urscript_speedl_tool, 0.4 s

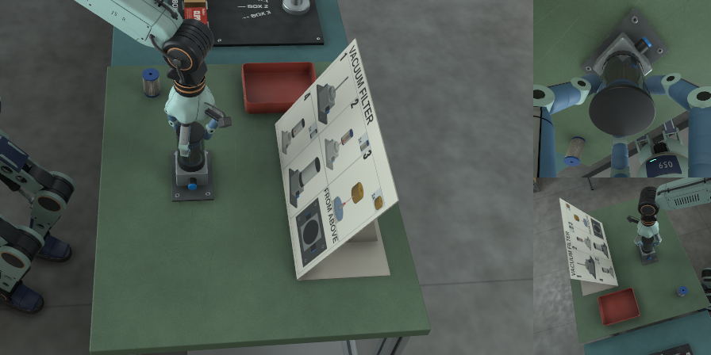R -88 1072 932, 0 100 1, -93 0 -36, 52, tips 0 -33 146, 28 19 146, -33 15 146. Camera 1201, 5 79 61, 100 -6 0

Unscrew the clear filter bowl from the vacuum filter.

speedl(in_tool([0.001, 0.001, 0.000, -0.01, 0.01, -1.94]), a=5)
rq_move(188)
set_thumb([0.000, 0.000, 0.000])
set_index([0.000, 0.000, 0.000])
set_middle([0.003, 0.003, -0.001])
